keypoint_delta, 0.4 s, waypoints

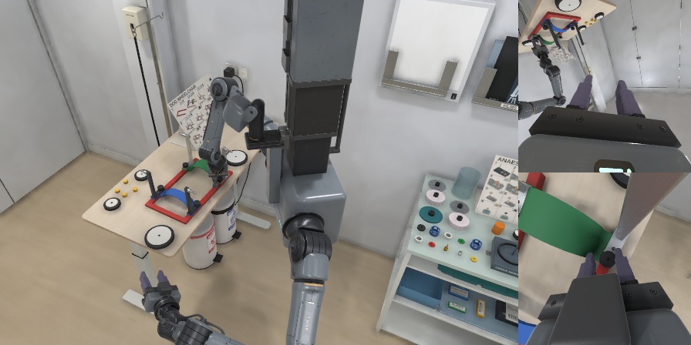R -211 1291 1446, -6 87 49, 99 0 12, 37. L -333 1008 671, -50 16 85, -80 -45 -39, 44. Base. Camera 2228, 0 66 75, 100 1 0

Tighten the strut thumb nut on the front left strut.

R516499506481501477447501502 L500500500500499501500499501 B500500500
